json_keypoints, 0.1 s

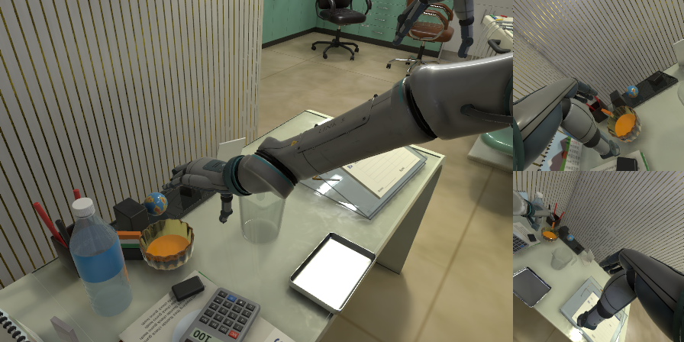R 474 0 1263, 0 0 -100, 90 44 0, 93, tips 15 -10 122, 21 103 119, 4 105 123, -13 105 119, -28 101 98. L 602 414 994, 32 13 -94, -86 -37 -34, 93, tips 15 10 122, 21 -103 119, 4 -105 123, -13 -106 119, -28 -102 98. Camera 110 644 1433, 66 -49 -57, -57 -82 3
{"right": {"points": [473.5, 0.2, 1382.6, 422.6, -24.5, 1262.6, 524.4, 24.8, 1262.6], "thumb": [14.8, -9.7, 122.0], "index": [21.3, 103.4, 119.1], "middle": [3.9, 104.9, 122.9], "ring": [-12.6, 105.4, 119.5], "little": [-28.4, 101.5, 98.4]}, "left": {"points": [563.5, 398.9, 1106.9, 552.7, 393.4, 974.8, 650.4, 435.2, 1013.5], "thumb": [15.0, 9.8, 122.0], "index": [21.3, -103.4, 119.0], "middle": [4.0, -105.0, 122.9], "ring": [-12.5, -105.6, 119.4], "little": [-28.3, -101.6, 98.4]}}

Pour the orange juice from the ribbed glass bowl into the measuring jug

{"right": {"points": [473.7, -0.2, 1382.5, 422.9, -24.8, 1262.5, 524.6, 24.5, 1262.6]}, "left": {"points": [563.5, 399.0, 1107.0, 552.7, 393.3, 974.9, 650.4, 435.1, 1013.5], "index": [21.3, -103.4, 119.1], "middle": [4.0, -104.9, 122.9]}}
